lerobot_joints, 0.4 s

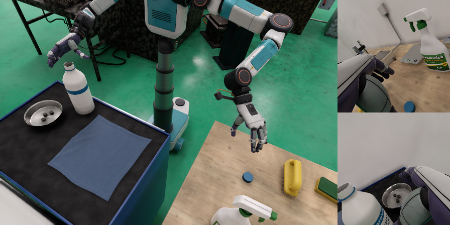R joints 17 52 -24 129 17 -55 114, 531 -183 255, 54 68 -49, 78 -62 0, 93, tips 15 -28 112, 21 121 107, 4 123 111, -12 123 108, -30 117 86. L joints 8 83 -21 103 25 -62 95, 485 588 186, 29 15 -95, -51 -81 -28, 85, tips 15 2 122, 21 -97 121, 4 -99 123, -12 -98 120, -28 -99 100. Torso joints 555. Camera 978 517 779, -60 -28 -75, -48 88 5
{"right_j1.pos": 17.1, "right_j2.pos": 52.1, "right_j3.pos": -24.4, "right_j4.pos": 128.5, "right_j5.pos": 17.0, "right_j6.pos": -55.0, "right_j7.pos": 114.2, "right_grip.pos": 100, "right_thumb_x.pos": 14.9, "right_thumb_y.pos": -27.7, "right_thumb_z.pos": 111.7, "right_index_x.pos": 21.0, "right_index_y.pos": 121.4, "right_index_z.pos": 107.4, "right_middle_x.pos": 3.9, "right_middle_y.pos": 122.5, "right_middle_z.pos": 111.5, "right_ring_x.pos": -12.3, "right_ring_y.pos": 123.4, "right_ring_z.pos": 107.7, "right_little_x.pos": -29.8, "right_little_y.pos": 117.0, "right_little_z.pos": 85.7, "left_j1.pos": 8.0, "left_j2.pos": 83.0, "left_j3.pos": -20.9, "left_j4.pos": 102.6, "left_j5.pos": 25.0, "left_j6.pos": -62.2, "left_j7.pos": 95.2, "left_grip.pos": 91, "left_thumb_x.pos": 15.0, "left_thumb_y.pos": 1.6, "left_thumb_z.pos": 122.0, "left_index_x.pos": 21.1, "left_index_y.pos": -97.1, "left_index_z.pos": 121.0, "left_middle_x.pos": 4.1, "left_middle_y.pos": -99.2, "left_middle_z.pos": 123.1, "left_ring_x.pos": -12.3, "left_ring_y.pos": -97.6, "left_ring_z.pos": 119.5, "left_little_x.pos": -28.3, "left_little_y.pos": -99.1, "left_little_z.pos": 99.7, "t1.pos": 554.9}

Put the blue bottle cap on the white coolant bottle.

{"right_j1.pos": 17.0, "right_j2.pos": 52.1, "right_j3.pos": -24.4, "right_j4.pos": 128.4, "right_j5.pos": 16.8, "right_j6.pos": -54.8, "right_j7.pos": 114.2, "right_grip.pos": 100, "right_thumb_x.pos": 15.0, "right_thumb_y.pos": -27.9, "right_thumb_z.pos": 111.5, "right_index_x.pos": 21.0, "right_index_y.pos": 121.4, "right_index_z.pos": 107.4, "right_middle_x.pos": 3.8, "right_middle_y.pos": 122.5, "right_middle_z.pos": 111.6, "right_ring_x.pos": -12.4, "right_ring_y.pos": 123.1, "right_ring_z.pos": 107.2, "right_little_x.pos": -29.0, "right_little_y.pos": 116.5, "right_little_z.pos": 85.7, "left_j1.pos": 18.9, "left_j2.pos": 70.9, "left_j3.pos": -26.1, "left_j4.pos": 80.3, "left_j5.pos": 28.2, "left_j6.pos": -59.0, "left_j7.pos": 76.0, "left_grip.pos": 79, "left_thumb_x.pos": 15.0, "left_thumb_y.pos": -9.4, "left_thumb_z.pos": 122.3, "left_index_x.pos": 21.1, "left_index_y.pos": -91.4, "left_index_z.pos": 122.0, "left_middle_x.pos": 4.1, "left_middle_y.pos": -96.8, "left_middle_z.pos": 123.1, "left_ring_x.pos": -12.5, "left_ring_y.pos": -94.6, "left_ring_z.pos": 119.5, "left_little_x.pos": -28.2, "left_little_y.pos": -93.5, "left_little_z.pos": 102.3, "t1.pos": 555.9}
